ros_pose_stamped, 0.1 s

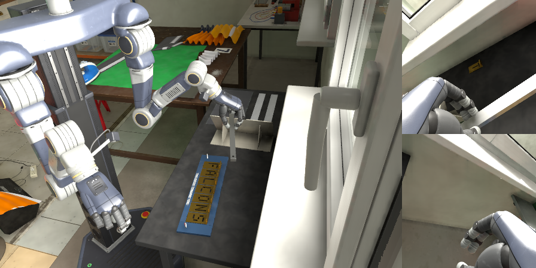R 439 -243 966, 4 -1 -100, 99 -14 4, 20, tips 15 29 124, 23 65 125, 7 65 125, -10 40 66, -22 39 60. L 395 324 911, 2 0 -100, -82 -57 -2, 13, tips 15 -32 124, 23 -60 126, 7 -60 126, -10 -43 56, -22 -42 51. Base. Camera 955 -507 1579, -53 62 -57, 79 61 -7
right_pose: {position: {x: 0.4390, y: -0.2431, z: 0.9664}, orientation: {x: 0.755, y: 0.655, z: 0.013, w: 0.017}}
right_gripper: {position: 0.0203}
right_thumb: {thumb_x: 0.0152, thumb_y: 0.0293, thumb_z: 0.1239}
right_index: {index_x: 0.0234, index_y: 0.0645, index_z: 0.1253}
right_middle: {middle_x: 0.0066, middle_y: 0.0647, middle_z: 0.1250}
right_ring: {ring_x: -0.0097, ring_y: 0.0403, ring_z: 0.0658}
right_little: {little_x: -0.0217, little_y: 0.0387, little_z: 0.0597}
left_pose: {position: {x: 0.3948, y: 0.3240, z: 0.9109}, orientation: {x: -0.886, y: 0.464, z: -0.010, w: 0.007}}
left_gripper: {position: 0.0129}
left_thumb: {thumb_x: 0.0147, thumb_y: -0.0323, thumb_z: 0.1242}
left_index: {index_x: 0.0231, index_y: -0.0601, index_z: 0.1258}
left_middle: {middle_x: 0.0069, middle_y: -0.0602, middle_z: 0.1255}
left_ring: {ring_x: -0.0100, ring_y: -0.0427, ring_z: 0.0557}
left_little: {little_x: -0.0216, little_y: -0.0417, little_z: 0.0508}
base: {forward: 0.0000, left: 0.0000, turn_left: 0.000}

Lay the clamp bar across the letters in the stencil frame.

right_pose: {position: {x: 0.4389, y: -0.2431, z: 0.9665}, orientation: {x: 0.755, y: 0.655, z: 0.014, w: 0.017}}
right_gripper: {position: 0.0205}
right_thumb: {thumb_x: 0.0152, thumb_y: 0.0287, thumb_z: 0.1239}
right_index: {index_x: 0.0232, index_y: 0.0651, index_z: 0.1254}
right_ring: {ring_x: -0.0097, ring_y: 0.0404, ring_z: 0.0654}
right_little: {little_x: -0.0215, little_y: 0.0386, little_z: 0.0597}
left_pose: {position: {x: 0.3959, y: 0.2733, z: 0.9084}, orientation: {x: -0.875, y: 0.483, z: -0.014, w: 0.004}}
left_gripper: {position: 0.0002}
left_thumb: {thumb_x: 0.0170, thumb_y: -0.0495, thumb_z: 0.1185}
left_index: {index_x: 0.0223, index_y: -0.0514, index_z: 0.1228}
left_middle: {middle_x: 0.0058, middle_y: -0.0515, middle_z: 0.1217}
left_ring: {ring_x: -0.0101, ring_y: -0.0430, ring_z: 0.0556}
left_little: {little_x: -0.0212, little_y: -0.0417, little_z: 0.0507}
